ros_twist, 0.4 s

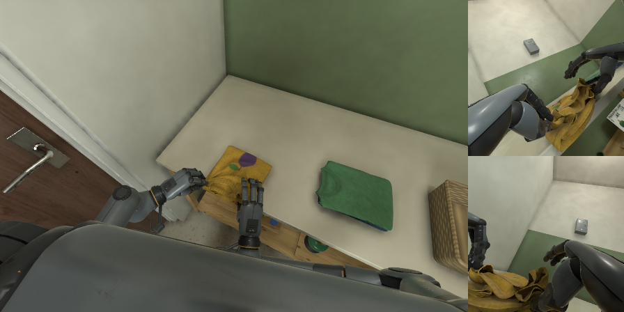R 342 28 844, 86 27 -43, 48 -15 87, 74, tips 17 4 124, 28 93 125, 6 95 125, -17 96 121. L 357 175 824, 48 -53 -70, -57 42 -70, 0, tips 15 -40 123, 24 -53 126, 6 -48 123, -13 -48 121. Base. Head 11 57. Camera 118 14 1417, 53 11 -84, 20 -98 0

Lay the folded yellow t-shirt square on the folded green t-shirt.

right_twist: {linear: {x: -0.009, y: 0.007, z: -0.027}, angular: {x: 0.00, y: 0.00, z: 0.00}}
right_gripper: {position: 0.051}
right_thumb: {thumb_x: 0.000, thumb_y: 0.029, thumb_z: -0.001}
right_index: {index_x: 0.000, index_y: -0.013, index_z: 0.001}
right_middle: {middle_x: 0.000, middle_y: -0.006, middle_z: 0.000}
right_ring: {ring_x: 0.001, ring_y: -0.020, ring_z: 0.000}
left_twist: {linear: {x: 0.000, y: 0.000, z: 0.000}, angular: {x: 0.00, y: 0.00, z: 0.00}}
left_gripper: {position: 0.000}
left_thumb: {thumb_x: 0.000, thumb_y: 0.000, thumb_z: 0.000}
left_index: {index_x: 0.000, index_y: 0.000, index_z: 0.000}
left_middle: {middle_x: 0.000, middle_y: 0.000, middle_z: 0.000}
left_ring: {ring_x: 0.000, ring_y: 0.000, ring_z: 0.000}
cmd_vel: {linear: {x: 0.000, y: 0.000}, angular: {z: 0.000}}
head: {pan: 0.00, tilt: 0.00}
